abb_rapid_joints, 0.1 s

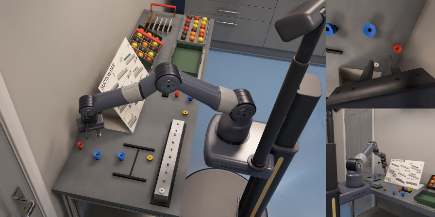R joints -19 68 40 -9 71 -99, 681 182 74, 8 -13 -99, 86 51 0, 42. Torso joints 554. Base. Camera 204 1053 1213, 13 -70 -71, -97 -22 5
MoveAbsJ [-19.2,67.7,39.7,-8.8,70.8,-98.7], vmax, fine, tool0;
g_MoveTo 41.7;
Set_torso [554.3];
Set_base [0.0,0.0,0.0];

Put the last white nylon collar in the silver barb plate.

MoveAbsJ [-17.0,67.3,42.8,-9.1,67.7,-100.8], vmax, fine, tool0;
Set_base [0.0,0.2,0.0];
